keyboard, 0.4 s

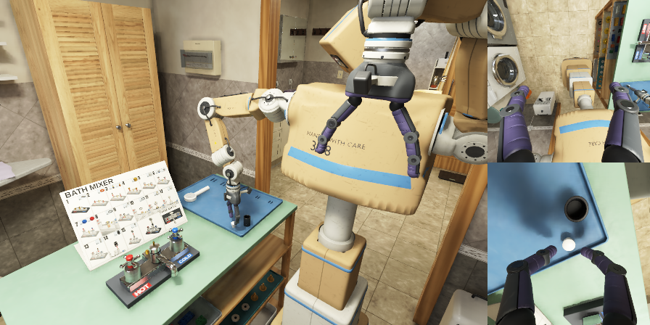R -37 706 986, 0 100 0, 39 0 -92, 38, tips 0 -27 146, 0 27 147. L 200 168 410, -1 100 -1, -78 0 63, 126, tips 0 75 146, 0 -74 147. Base. Camera 759, 0 40 91, 100 -1 0

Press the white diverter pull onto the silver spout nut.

R> d1 f9 x2 thumb 0 1 0 index 0 -2 0
